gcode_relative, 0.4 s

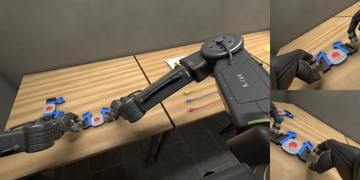R 450 -26 836, 0 23 -97, 100 3 0, 19, tips 13 24 105, 20 56 105, 5 56 105, -9 34 55, -18 33 50. L 443 133 835, 1 -24 -97, -100 -4 0, 19, tips 13 -23 105, 20 -56 106, 5 -55 105, -8 -34 55, -17 -33 50. Base. Camera 129 -22 1349, 64 -20 -74, -29 -96 0

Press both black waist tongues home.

T1 G91 G1 X0.6 Y13.4 Z-0.1 A2.9 B-0.3 C0.0 S19.9
T2 G91 G1 X0.9 Y-12.2 Z0.7 A-2.6 B-0.4 C0.0 S19.9
